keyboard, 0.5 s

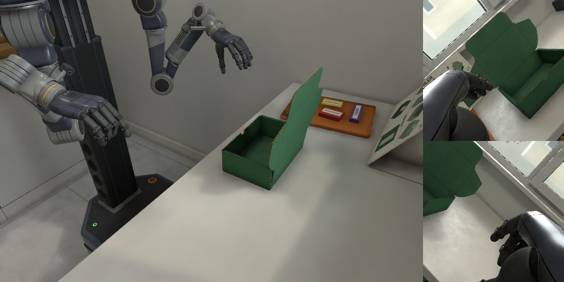R -243 371 563, 41 91 -12, 87 -42 -26, 43, tips 15 10 127, 19 87 128, 5 49 106, -11 50 109, -25 58 105. L 55 375 965, 23 91 -35, -50 42 76, 96, tips 15 12 123, 21 -106 124, 4 -106 125, -13 -107 121, -28 -104 102. Base. Camera 565, -2 57 82, 100 4 0

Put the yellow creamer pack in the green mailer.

R> z29 thumb 0 -7 -2 index 0 6 -2 middle 0 1 -14 ring 1 -1 -24 little 2 -7 -29
